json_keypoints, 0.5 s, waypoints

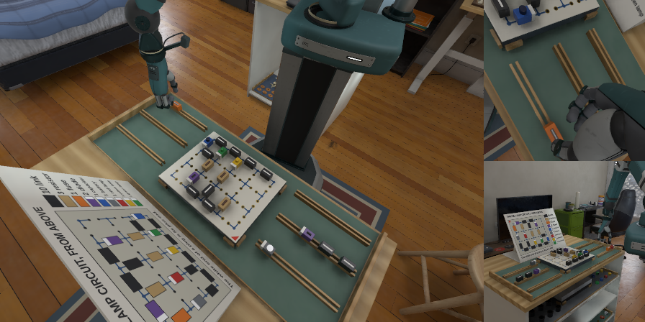R 323 -364 101, -60 -5 -80, 80 6 -60, 15, tips 15 45 122, 23 74 99, 5 75 104. Base. Camera 785 68 599, -53 -20 -83, -43 90 5
{"arm": {"points": [394.8, -358.8, 196.6, 308.9, -365.5, 111.3, 336.5, -363.3, 90.4], "thumb": [14.7, 45.0, 121.8], "index": [23.2, 74.0, 98.9], "middle": [5.1, 75.4, 103.8]}, "base": [0.0, 0.0, 0.000]}

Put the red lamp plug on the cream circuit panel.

{"arm": {"points": [371.0, -428.8, 192.7, 285.6, -415.9, 107.6, 313.4, -420.0, 86.3], "thumb": [15.3, 44.9, 121.8], "index": [23.2, 74.6, 98.9], "middle": [5.1, 74.7, 104.0]}}
